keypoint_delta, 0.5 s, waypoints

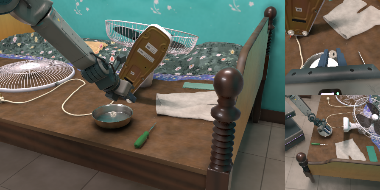R -56 438 1011, 43 69 58, 80 1 -60, 22. Camera 1007, -1 39 92, 100 2 0

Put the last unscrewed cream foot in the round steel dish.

R443530469505513482495512485
